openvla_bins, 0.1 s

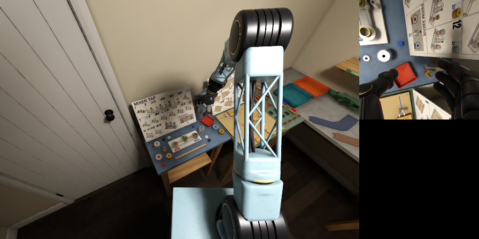R 163 -87 1061, -19 50 85, -30 -85 43, 85, tips 0 -61 176, 30 48 178, 0 48 178, -30 47 178. Base. Camera 907, 0 -64 -77

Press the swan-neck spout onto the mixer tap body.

126 116 141 130 116 115 109 128 130 128 128 124 128 128 125 128 128 125 128 128 128 128
